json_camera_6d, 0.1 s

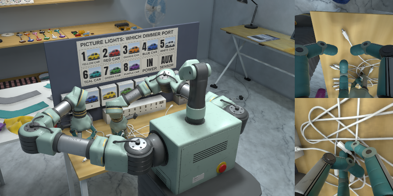R -136 190 1569, 8 61 79, -18 79 -59, 20, tips 0 28 103, 11 5 149, -13 6 150. L -294 206 1352, 0 88 47, -87 -24 44, 28, tips 0 22 132, 19 -11 132, -19 -11 133. Base. Camera 924, 0 -88 -47
{"right": {"position": [-0.136, 0.190, 1.569], "rotation": [0.980, 0.094, -0.177, -0.182, 0.788, -0.589], "gripper": 0.020, "thumb": [0.000, 0.028, 0.103], "index": [0.011, 0.005, 0.149], "middle": [-0.013, 0.006, 0.150]}, "left": {"position": [-0.294, 0.206, 1.352], "rotation": [-0.501, 0.404, -0.765, -0.866, -0.237, 0.441], "gripper": 0.028, "thumb": [0.000, 0.022, 0.132], "index": [0.019, -0.011, 0.132], "middle": [-0.019, -0.011, 0.133]}, "base": [0.000, 0.000, 0.000]}

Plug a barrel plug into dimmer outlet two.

{"right": {"position": [-0.135, 0.191, 1.571], "rotation": [0.979, 0.093, -0.179, -0.183, 0.788, -0.588], "gripper": 0.005, "thumb": [0.000, 0.028, 0.100], "index": [-0.004, 0.005, 0.143], "middle": [-0.006, 0.004, 0.148]}, "left": {"position": [-0.294, 0.206, 1.352], "rotation": [-0.503, 0.403, -0.765, -0.864, -0.237, 0.443], "gripper": 0.028, "thumb": [0.000, 0.022, 0.132], "index": [0.019, -0.011, 0.132], "middle": [-0.019, -0.011, 0.133]}, "base": [0.000, 0.000, 0.000]}
